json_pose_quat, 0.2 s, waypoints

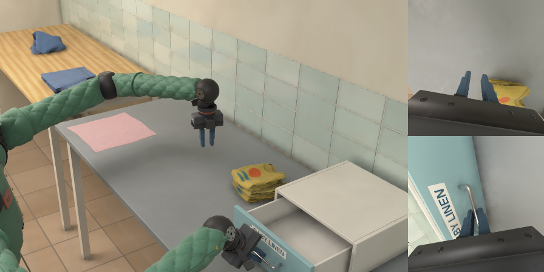R 844 -428 71, 68 21 -71, -67 -21 -71, 10. L 857 130 155, 1 0 -100, 100 1 1, 24. Base. Camera 363 -1455 1020, 26 85 -45, 96 -29 1
{"right": {"position": [0.844, -0.428, 0.071], "rotation": [0.309, -0.744, 0.547, -0.228], "gripper": 0.010}, "left": {"position": [0.857, 0.130, 0.155], "rotation": [0.004, 0.705, 0.710, 0.004], "gripper": 0.024}, "base": [0.000, 0.000, 0.000]}

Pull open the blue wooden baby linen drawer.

{"right": {"position": [0.829, -0.433, 0.071], "rotation": [0.308, -0.744, 0.548, -0.226], "gripper": 0.005}, "left": {"position": [0.840, 0.137, 0.156], "rotation": [0.000, 0.708, 0.707, 0.001], "gripper": 0.022}}
